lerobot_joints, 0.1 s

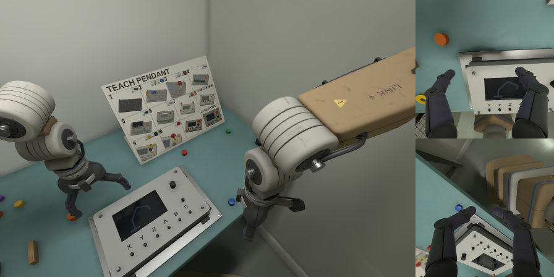R joints 108 2 -109 120 -66 6 36, 269 -81 101, 0 0 -100, -99 17 0, 32, tips 0 -25 146, 0 24 147. L joints 114 48 -126 127 -66 1 -64, 307 312 85, 0 -1 -100, 65 -76 1, 115, tips 0 66 146, 0 -66 147. Torso joints 533. Base. Camera 100 7 564, 69 4 -72, 7 -100 0
{"right_j1.pos": 108.3, "right_j2.pos": 2.2, "right_j3.pos": -108.9, "right_j4.pos": 120.0, "right_j5.pos": -65.7, "right_j6.pos": 6.2, "right_j7.pos": 36.1, "right_grip.pos": 26, "right_thumb_x.pos": 0.0, "right_thumb_y.pos": -24.7, "right_thumb_z.pos": 145.9, "right_index_x.pos": 0.0, "right_index_y.pos": 24.1, "right_index_z.pos": 146.9, "left_j1.pos": 113.5, "left_j2.pos": 47.6, "left_j3.pos": -126.2, "left_j4.pos": 127.4, "left_j5.pos": -65.5, "left_j6.pos": 0.7, "left_j7.pos": -64.1, "left_grip.pos": 92, "left_thumb_x.pos": 0.0, "left_thumb_y.pos": 66.4, "left_thumb_z.pos": 146.0, "left_index_x.pos": 0.0, "left_index_y.pos": -65.6, "left_index_z.pos": 146.9, "t1.pos": 532.9, "forward.pos": 0.0, "left.pos": 0.0, "turn_left.pos": 0.0}

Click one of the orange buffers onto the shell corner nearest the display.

{"right_j1.pos": 108.3, "right_j2.pos": 2.2, "right_j3.pos": -108.9, "right_j4.pos": 119.9, "right_j5.pos": -65.7, "right_j6.pos": 6.2, "right_j7.pos": 36.1, "right_grip.pos": 26, "right_thumb_x.pos": 0.0, "right_thumb_y.pos": -24.2, "right_thumb_z.pos": 146.0, "right_index_x.pos": 0.0, "right_index_y.pos": 24.3, "right_index_z.pos": 146.8, "left_j1.pos": 113.7, "left_j2.pos": 58.9, "left_j3.pos": -126.8, "left_j4.pos": 126.3, "left_j5.pos": -69.6, "left_j6.pos": -0.7, "left_j7.pos": -75.6, "left_grip.pos": 92, "left_thumb_x.pos": 0.0, "left_thumb_y.pos": 66.3, "left_thumb_z.pos": 146.1, "left_index_x.pos": 0.0, "left_index_y.pos": -65.9, "left_index_z.pos": 146.9, "t1.pos": 533.1, "forward.pos": 0.0, "left.pos": 0.0, "turn_left.pos": 0.0}
